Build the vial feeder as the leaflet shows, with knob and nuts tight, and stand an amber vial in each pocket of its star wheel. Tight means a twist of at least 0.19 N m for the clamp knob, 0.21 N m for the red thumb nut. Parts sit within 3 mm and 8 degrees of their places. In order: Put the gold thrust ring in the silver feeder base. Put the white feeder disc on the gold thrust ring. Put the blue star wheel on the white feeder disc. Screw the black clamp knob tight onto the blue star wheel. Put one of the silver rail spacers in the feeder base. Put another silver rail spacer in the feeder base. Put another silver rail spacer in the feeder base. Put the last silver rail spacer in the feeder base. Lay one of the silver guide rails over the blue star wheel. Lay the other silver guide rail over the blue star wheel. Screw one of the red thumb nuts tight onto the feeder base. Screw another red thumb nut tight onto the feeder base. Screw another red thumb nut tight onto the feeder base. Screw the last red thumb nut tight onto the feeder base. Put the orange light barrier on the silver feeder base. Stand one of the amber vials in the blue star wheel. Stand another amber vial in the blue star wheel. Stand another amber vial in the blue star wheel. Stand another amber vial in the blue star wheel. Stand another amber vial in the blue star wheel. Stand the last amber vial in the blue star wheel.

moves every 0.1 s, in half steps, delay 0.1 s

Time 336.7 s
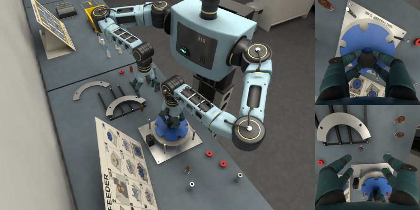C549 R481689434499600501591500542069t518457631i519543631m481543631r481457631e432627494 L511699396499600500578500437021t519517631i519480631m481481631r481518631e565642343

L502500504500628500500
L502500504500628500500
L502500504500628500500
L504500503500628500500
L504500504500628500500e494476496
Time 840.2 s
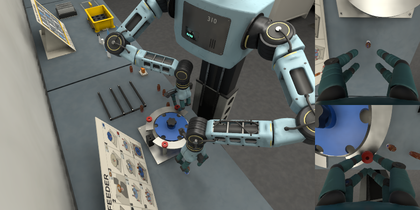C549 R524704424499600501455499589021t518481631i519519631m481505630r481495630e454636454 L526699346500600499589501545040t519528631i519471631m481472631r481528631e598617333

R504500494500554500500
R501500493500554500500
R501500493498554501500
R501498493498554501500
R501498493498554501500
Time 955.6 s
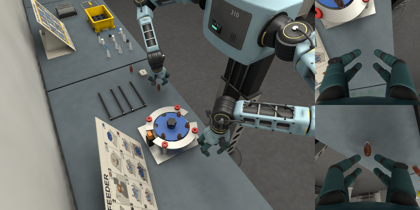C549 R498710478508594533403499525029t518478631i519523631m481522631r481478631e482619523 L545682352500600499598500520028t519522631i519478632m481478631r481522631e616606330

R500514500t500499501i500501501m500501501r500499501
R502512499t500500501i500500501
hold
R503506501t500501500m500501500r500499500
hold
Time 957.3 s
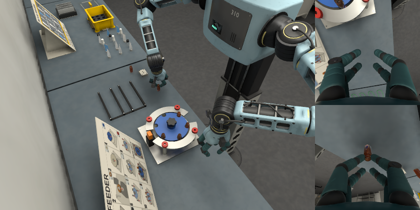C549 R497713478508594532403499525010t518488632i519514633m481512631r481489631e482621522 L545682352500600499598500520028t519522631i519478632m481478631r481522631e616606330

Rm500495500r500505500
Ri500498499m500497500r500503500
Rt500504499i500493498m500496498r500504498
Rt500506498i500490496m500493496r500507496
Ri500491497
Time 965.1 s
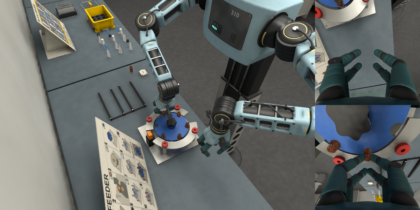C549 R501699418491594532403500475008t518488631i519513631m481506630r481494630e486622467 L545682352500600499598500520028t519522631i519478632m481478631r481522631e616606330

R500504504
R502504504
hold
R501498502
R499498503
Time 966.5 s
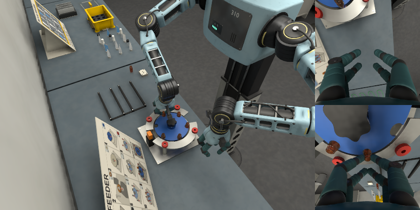C549 R500700418491594532403500475010t518487631i519513631m481507630r481493631e486622467 L545682352500600499598500520028t519522631i519478632m481478631r481522631e616606330

Rt500489500i500511499m500513500r500486500
Rt500491500i500507499m500513500
Rt500496500
Ri500501500m500505500r500495500
hold
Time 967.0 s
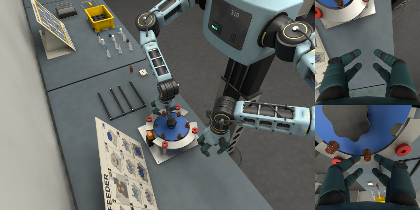C549 R500700418491594532403500475029t518477631i519522631m481520631r481480631e486622467 L545682352500600499598500520028t519522631i519478632m481478631r481522631e616606330

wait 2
R502498504
R502492504
R502486504
R502476504
R504470503
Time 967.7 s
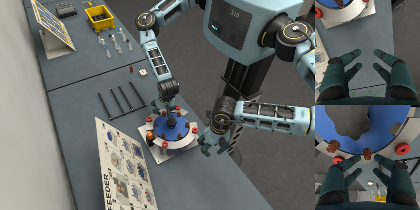C549 R500699418491594532403500475028t518478631i519522631m481521631r481478631e486622468 L545682352500600499598500520028t519522631i519478632m481478631r481522631e616606330

R502474504
hold
R502492504
hold
R501498502
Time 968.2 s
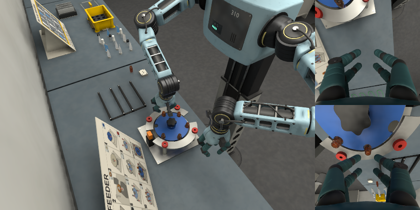C549 R501696418491594532403500475028t518478631i519522631m481521631r481478631e485620468 L545682352500600499598500520028t519522631i519478632m481478631r481522631e616606330

hold
Rt500498500i500502500m500503500r500498500
R497490508
R494480514r500498500
R486474530500498500500
R479476547
R467482568500496500500
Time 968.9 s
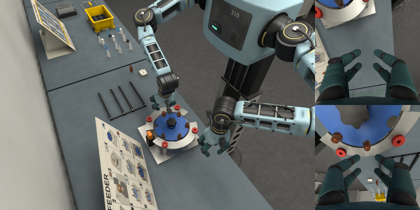C549 R499693420491594532403500474032t518476631i519524631m481524631r481476631e483619470 L545682352500600499598500520028t519522631i519478632m481478631r481522631e616606330

R458490586
R453496602500496500500
R450500610
R446502615502496499500
R443504614
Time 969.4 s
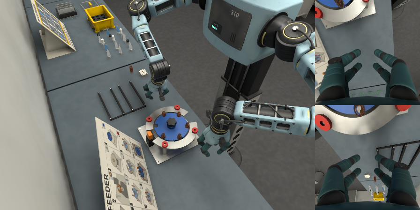C549 R491691437490595531404499472032t518476631i519524631m481524631r481476631e477615486 L545682352500600499598500520028t519522631i519478632m481478631r481522631e616606330

R442506612502496499500
R445508608
R449508611500496500500
R451506612
R452504614501496502500
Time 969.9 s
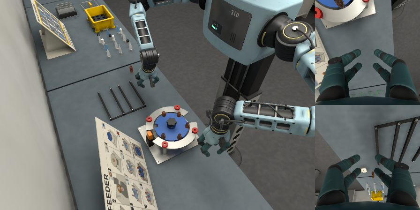C549 R480693459490595531405500469032t518476631i519524631m481524631r481476631e475611507 L545682352500600499598500520028t519522631i519478632m481478631r481522631e616606330

R451504612503496501500
R449504611
R447504612502496499500
R445502613
R445502613500496500500
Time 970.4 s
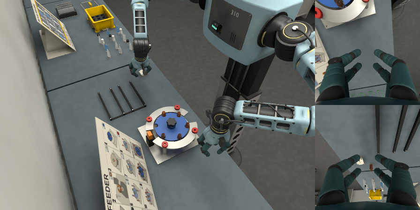C549 R470694481489595531406500467032t518476631i519524631m481524631r481476631e480607528 L545682352500600499598500520028t519522631i519478632m481478631r481522631e616606330

R447502612
R449502613501496502500
R449502613
R449506613501496502500
R450512610501496502500
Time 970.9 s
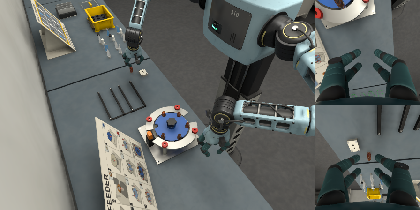C549 R459694503489595530406500465032t518476631i519524631m481524631r481476631e490604544 L545682352500600499598500520028t519522631i519478632m481478631r481522631e616606330

R453522602501496502500
R463538582501496502500
R473554556
R487562531
R496562513
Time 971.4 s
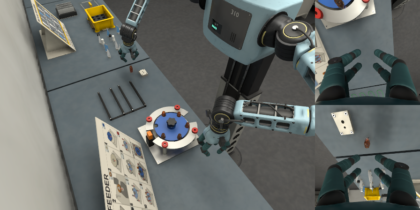C549 R451701520488595530407500463032t518476631i519524631m481524631r481476631e496603550 L545682353500600499598500520028t519522631i519478632m481478631r481522631e616606330

R500550504
R502536499
R503522501
hold
R503504501500500500500
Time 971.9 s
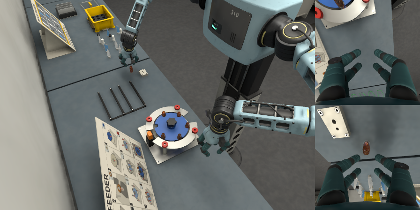C549 R450710520487594530407499462032t518476631i519524631m481524631r481476631e493606546 L545682352500600499598500520028t519522631i519478632m481478631r481522631e616606330

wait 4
R502498499
R504498498
hold
hold
R502498499
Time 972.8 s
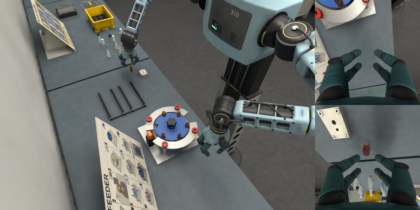C549 R451710520487594530407500462032t518476631i519524631m481524631r481476631e493606546 L545682352500600499598500520028t519522631i519478632m481478631r481522631e616606330

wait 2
R504504498t500501500i500498500m500499500r500502500
R505508497t500504499i500493499m500494499r500507499e491498491
R506512499t500501500i500498500m500499500r500502500
R504514500t500504499i500494499m500494499r500506499
R503512501t500501500i500499500m500499500r500501500
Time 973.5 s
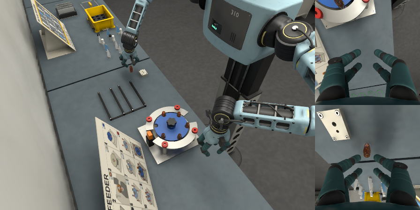C549 R451711520487594531407500462027t518478631i519521631m481522630r481479631e492606545 L545682352500600499598500520028t519522631i519478632m481478631r481522631e616606330

R501510502t500504499i500494498m500494499r500506498
R500508500t500499501i500502501m500501501r500498501
Rr500497501
hold
hold
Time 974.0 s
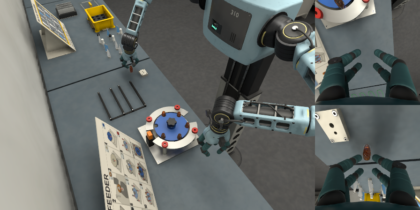C549 R451713520487594531407500462023t518480631i519519631m481519631r481481631e491607544 L545682352500600499598500520028t519522631i519478632m481478631r481522631e616606330

hold
R504500500t500505500i500495500m500495500r500505500
hold
R504500500t500505500i500494500r500505500
Rt500505500i500495500m500495500r500505500
Rt500505500i500495500m500495500r500505500
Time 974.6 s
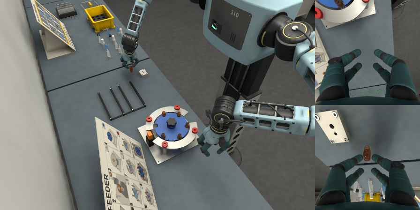C549 R451714520487594530407500462018t518483631i519517631m481517631r481483631e491607544 L545682352500600499598500520028t519522631i519478632m481478631r481522631e616606330

Rt500505500i500495500m500495500r500505500
Rt500501500i500499500m500495500r500505500
Rm500495500r500505500
Rt500500499m500495500r500505500
Rm500495500r500505500
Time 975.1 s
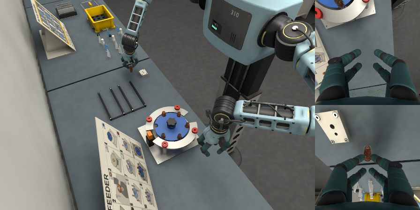C549 R451714520487594530407500462012t518486632i519514632m481510631r481490631e491607544 L545682352500600499598500520028t519522631i519478632m481478631r481522631e616606330

Rt500503499i500496498m500499499r500502499
Rt500506498i500491497m500495497r500506497
Rt500507498i500490496m500493496r500507496
hold
hold
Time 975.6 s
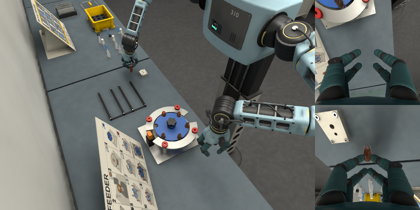C549 R451714520487594530407500462009t518487631i519513631m481507630r481494630e491607544 L545682352500600499598500520028t519522631i519478632m481478631r481522631e616606330

hold
R502498499
R502488499
R501474497
R503458496
R505448488500498500500
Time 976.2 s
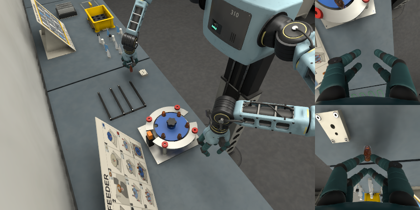C549 R451712519487594530407500462009t518488631i519513631m481506630r481494630e491607545 L545682352500600499598500520028t519522631i519478632m481478631r481522631e616606330

R512448467500496500500
R519454444502492499500
R525460425502490499500
R529464416502490499500
R534466416500488500500
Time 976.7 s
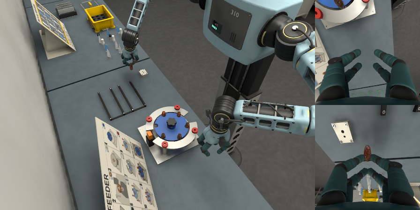C549 R453703512486594530409500459009t518488631i519513631m481506630r481494630e492605546 L545682353500600499598500520028t519522631i519478632m481478631r481522631e616606330

R535468415500486500500
R537472414500484500500
R535476410499482498500
R532478408497482499500e464502446
R529480407497480499500
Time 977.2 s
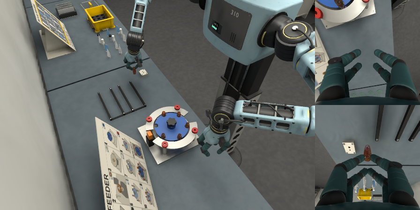C549 R459697495483594529413500451009t518488631i519513631m481506630r481494630e487605540 L545682352500600499598500520028t519522631i519478632m481478631r481522631e616606330

R529480407497480499500
R531482406499480498500
R533484405500480500500
R534488404500480500500
R534488404498480501500
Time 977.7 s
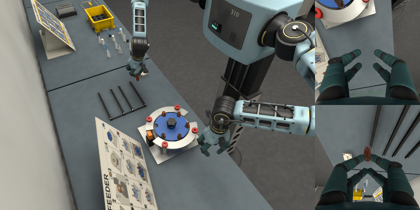C549 R464694476480595526420500439008t518488631i519513631m481506630r481494630e480606528 L545682352500600499598500520028t519522631i519478632m481478631r481522631e616606330

R534486404498480501500
R534484404499480498500
R535482406500480500500
R534482407500480500500
R535482409498480501500
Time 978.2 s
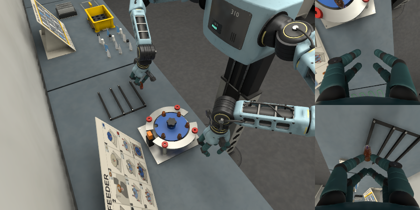C549 R470691457477595523429500429008t518488631i519513631m481506630r481494630e475608512 L545682352500600499598500520028t519522631i519478632m481478631r481522631e616606330

R534482407498480501500e494498413
R532482408498480501500
R532484408500480500500
R529484407500480500500
R532490408500480500500
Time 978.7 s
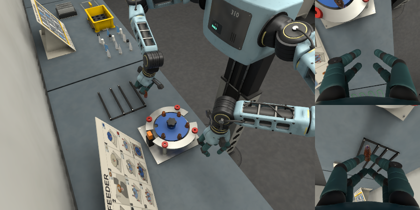C549 R476688438474594520440500420008t518488631i519513631m481506630r481494630e474609495 L545682352500600499598500520028t519522631i519478632m481478631r481522631e616606330

R533494410498480501500
R533498410498480501500
R533498410498480501500
R532500408498480501500
R533502410498482501500
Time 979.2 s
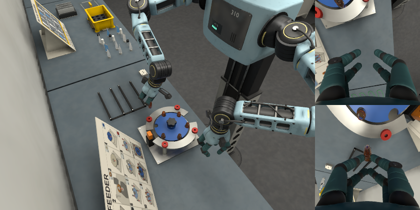C549 R482687419471594517451500413008t518488631i519513631m481506630r481494630e478610478 L545682352500600499598500520028t519522631i519478632m481478631r481522631e616606330

R528508414498482501500
R524516423497484499500
R518524442497488499500
R513528460497492499500
R508528480498494501500
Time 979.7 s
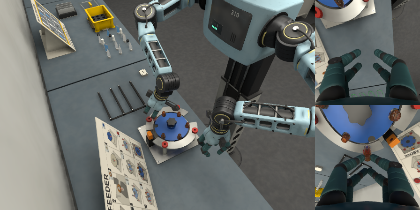C549 R486688403470594514460501408008t518488631i519513631m481506630r481494630e485612463 L545682352500600499598500520028t519522631i519478632m481478631r481522631e616606330

R504522494
R501514502
hold
hold
hold
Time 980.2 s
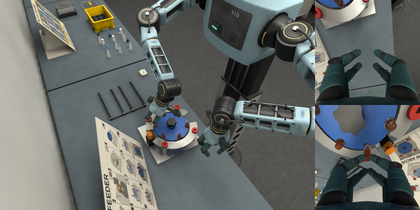C549 R487693399469594513463500407008t518488631i519513631m481506630r481494630e487614460 L545682352500600499598500520028t519522631i519478632m481478631r481522631e616606330

hold
hold
hold
R500500504
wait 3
R501502502
R501504502
R501506502
hold
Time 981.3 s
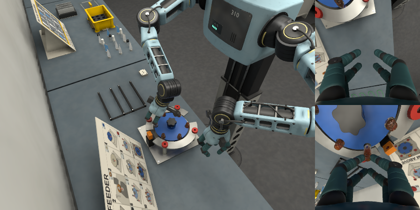C549 R487694399469594512463500407008t518488631i519513631m481506630r481494630e487615461 L545682352500600499598500520028t519522631i519478632m481478631r481522631e616606330

R502504504
hold
hold
hold
hold
hold
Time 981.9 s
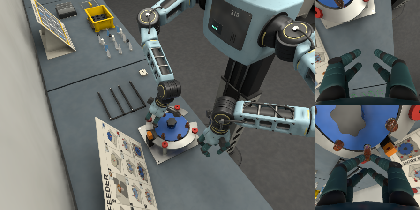C549 R487695399469594512463500407008t518488631i519513631m481506630r481494630e488615460 L545682352500600499598500520028t519522631i519478632m481478631r481522631e616606330

R501500502
hold
R501502502
R501504502
hold
R504504503
R504506503
R504508503
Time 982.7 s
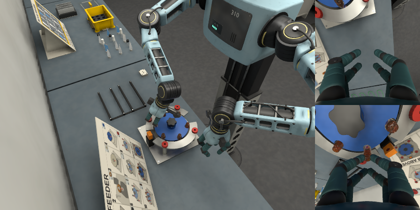C549 R487696399469594512463500407008t518488631i519513631m481506630r481494630e488615460 L545682352500600499598500520028t519522631i519478632m481478631r481522631e616606330

R501510502
R501498502
hold
R502496504
hold
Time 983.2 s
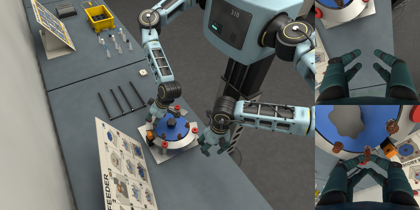C549 R487696399469594512463500407008t518488631i519512631m481506630r481494630e488616460 L545682352500600499598500520028t519522631i519478632m481478631r481522631e616606330

hold
hold
R502496504
R502492504
R502492504
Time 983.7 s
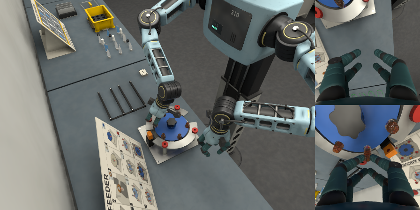C549 R488696399469594512463500407008t518488631i519512631m481506630r481494630e488616460 L545682352500600499598500520028t519522631i519478632m481478631r481522631e616606330

R500492504
hold
hold
Rt500506498i500493498
hold
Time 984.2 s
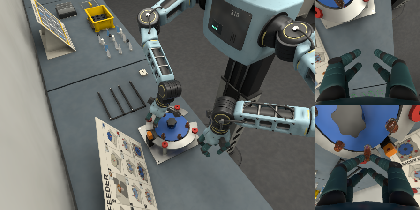C549 R488695399469594512463500407008t518488631i519512631m481506630r481494630e488615460 L545682352500600499598500520028t519522631i519478632m481478631r481522631e616606330

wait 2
R502498504
Ri500491497
R502500504
R499502503
R499504503
